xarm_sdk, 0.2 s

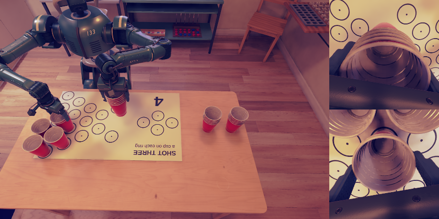R 467 -112 135, 0 0 -100, -34 -94 0, 91. L 473 230 297, 0 0 -100, 1 -100 0, 91. Base. Camera 1020 452 975, -58 0 -81, -1 100 1
right.set_servo_cartesian([467.3, -112.2, 134.6, -180.0, -0.1, -19.9])
right.set_gripper_position(700)
left.set_servo_cartesian([472.8, 229.8, 297.2, -179.9, 0.1, 0.7])
left.set_gripper_position(701)
base.move(0.0, 0.0, 0.0)

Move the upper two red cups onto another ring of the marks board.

right.set_servo_cartesian([468.3, -112.2, 126.6, -179.9, -0.1, -19.9])
right.set_gripper_position(688)
left.set_servo_cartesian([472.7, 229.9, 297.5, -180.0, 0.1, 0.7])
left.set_gripper_position(682)
